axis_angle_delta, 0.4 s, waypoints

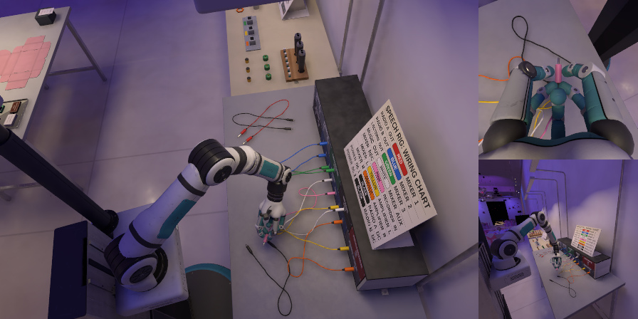R 464 94 974, -39 -54 -74, -14 83 -54, 21, tips 0 -24 147, 23 -8 147, 3 10 143, 12 -17 93, -10 0 143. Base. Camera 406 -349 2225, 2 54 -84, 96 -24 -13

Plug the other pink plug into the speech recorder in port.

position: 0.0 0.0 0.0; gripper: 1.8; thumb: 0.0 0.0 0.0; index: 0.0 0.0 0.0; middle: -0.8 -0.7 -0.6; ring: 0.0 0.0 0.0; little: 0.9 0.6 -0.7
base: -3.5 -9.3 0.1
